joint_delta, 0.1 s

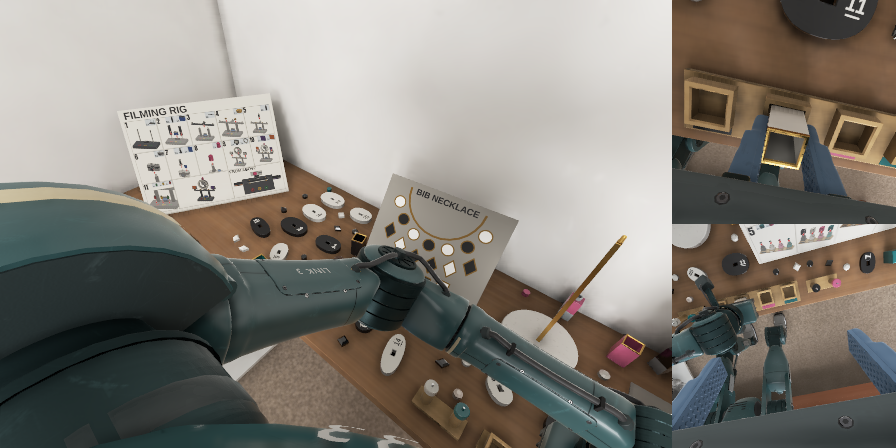R joints -21 137 35 116 -49 77 -137, 373 -242 413, 0 0 -100, 0 -100 0, 110. L joints 58 -6 -93 75 59 -83 84, 361 -114 47, 0 1 -100, 1 -100 0, 29. Torso joints 451. Base. Head 42 42. Camera 91 56 625, 55 50 -67, 67 -74 0

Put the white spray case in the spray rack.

R500500500500500500500500 L497499498494497504498516 E500500
